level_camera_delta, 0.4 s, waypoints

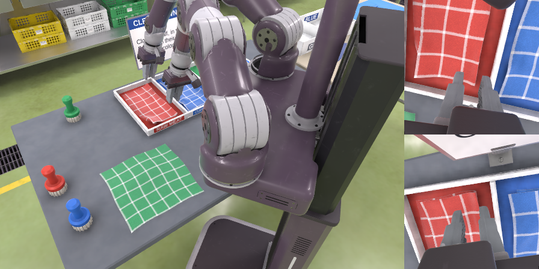R -214 684 1048, -23 97 4, 80 16 58, 22. L -104 681 893, -23 97 6, 81 16 57, 22. Base. Camera 758, 0 70 72, 100 -1 0

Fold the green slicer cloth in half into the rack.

R500489499504500495500 L499490500503500495500 B500500500
